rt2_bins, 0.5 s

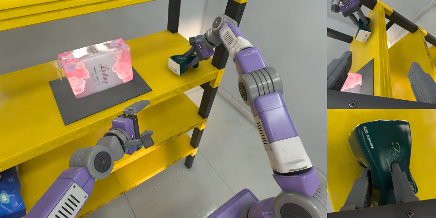R 680 -311 1188, 44 26 -86, 89 0 46, 35. L 446 44 1241, 45 -82 -35, -43 15 -89, 94. Camera 116 208 1709, 54 -37 -75, -53 -84 4

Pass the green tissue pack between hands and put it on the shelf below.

0 87 141 155 130 137 123 174 128 128 128 128 128 128 1
